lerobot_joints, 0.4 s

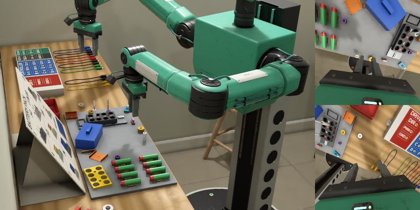R joints -5 108 15 116 110 -90 9, 438 -468 1061, 0 0 -100, 34 -94 0, 60. L joints 95 8 -90 101 -85 90 -98, 471 -88 967, 1 0 -100, -20 -98 0, 24. Torso joints 578. Camera 1294 1138 1767, -53 -71 -46, -81 59 3
{"right_j1.pos": -5.2, "right_j2.pos": 107.8, "right_j3.pos": 14.7, "right_j4.pos": 115.9, "right_j5.pos": 109.8, "right_j6.pos": -90.1, "right_j7.pos": 9.3, "right_grip.pos": 55, "left_j1.pos": 95.4, "left_j2.pos": 7.9, "left_j3.pos": -89.8, "left_j4.pos": 101.2, "left_j5.pos": -85.2, "left_j6.pos": 89.7, "left_j7.pos": -98.5, "left_grip.pos": 22, "t1.pos": 578.5}

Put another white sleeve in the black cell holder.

{"right_j1.pos": -5.4, "right_j2.pos": 107.6, "right_j3.pos": 14.4, "right_j4.pos": 116.0, "right_j5.pos": 109.4, "right_j6.pos": -89.8, "right_j7.pos": 9.3, "right_grip.pos": 55, "left_j1.pos": 92.9, "left_j2.pos": 13.8, "left_j3.pos": -92.8, "left_j4.pos": 109.2, "left_j5.pos": -88.3, "left_j6.pos": 87.2, "left_j7.pos": -94.8, "left_grip.pos": 22, "t1.pos": 582.2}
